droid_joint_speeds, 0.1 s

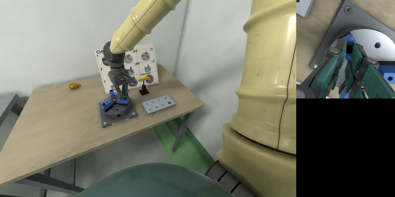R joints 152 15 32 120 -35 -49 32, 593 -59 123, -1 1 -100, -29 96 1, 11. Torso joints 530. Base. Head -21 44. Camera 127 -30 522, 67 -26 -69, -36 -93 0

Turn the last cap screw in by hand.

[0.25, -0.41, -0.44, 0.03, 0.74, 0.28, 1.55, 1.00, 0.006, 0.000, 0.000, 0.00, 0.00, 0.00]
